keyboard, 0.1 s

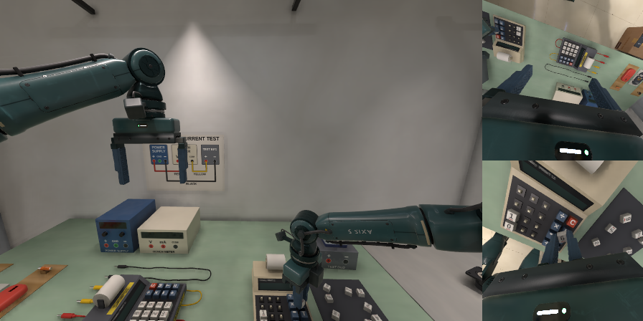R 155 443 378, 0 100 0, 74 0 67, 17. L -183 107 353, 0 100 0, -100 0 -5, 110. Base. Camera 513, 0 20 98, 100 0 0

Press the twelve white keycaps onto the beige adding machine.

R> a11 w1 e9 x8
